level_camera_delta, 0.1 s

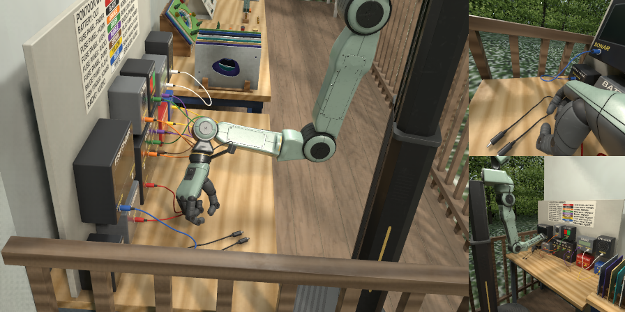R -28 898 1044, 35 91 -22, -60 4 -80, 11, tips 22 35 128, 24 78 130, 8 52 90, -13 48 79. Base. Camera 964, 3 54 84, 100 -6 0

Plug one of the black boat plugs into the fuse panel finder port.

R517501498499468500501t500500500i500500500m500500500r500500500 B500500500
